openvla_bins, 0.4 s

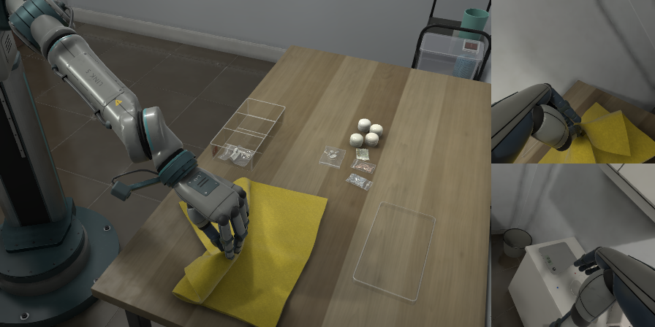R -617 -168 675, -1 77 63, 4 63 -77, 93, tips 15 -10 122, 21 103 119, 4 105 123, -13 105 119, -28 101 98. L -27 136 747, 29 84 47, -76 -10 64, 0, tips 13 -39 122, 21 -53 121, 4 -51 124, -13 -47 120, -28 -50 106. Camera 658, 1 -77 -63

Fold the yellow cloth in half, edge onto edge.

128 128 128 128 128 128 255 128 128 128 128 128 128 128 128 128 128 128 128 128 128 128 139 144 135 119 135 123 2 128 128 128 128 128 128 128 128 128 128 128 128 128 128 128
